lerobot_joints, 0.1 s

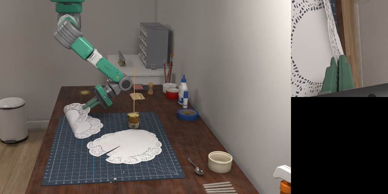R joints 2 92 -134 107 82 -107 94, 353 79 89, 20 -84 -51, 12 -49 86, 2. Torso joints 211. Camera 1898 132 663, -94 14 -32, 15 99 2
{"j1.pos": 1.5, "j2.pos": 91.8, "j3.pos": -133.7, "j4.pos": 106.6, "j5.pos": 82.1, "j6.pos": -107.2, "j7.pos": 94.4, "grip.pos": 1, "t1.pos": 211.1}

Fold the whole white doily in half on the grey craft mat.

{"j1.pos": -3.7, "j2.pos": 87.0, "j3.pos": -134.5, "j4.pos": 99.9, "j5.pos": 82.4, "j6.pos": -108.9, "j7.pos": 94.7, "grip.pos": 0, "t1.pos": 212.1}
